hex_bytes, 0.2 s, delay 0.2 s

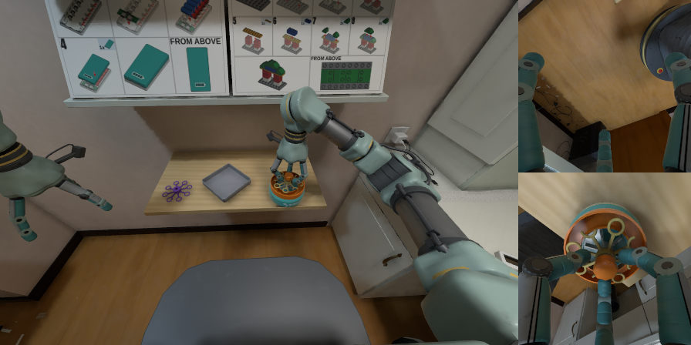R 100 416 410, 0 100 -1, 96 0 27, 38, tips 0 -27 146, 24 14 146, -23 13 146. L -467 365 248, 0 100 0, 100 0 5, 142, tips 0 82 147, 71 -41 147, -71 -41 147. Base. Head -3 44. Camera 515, 0 70 72, 100 0 0

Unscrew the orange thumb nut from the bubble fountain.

8008008008047FBAE2BAC800800800800800800800800800800800800800800800000800800800800800800800800800800800800800800
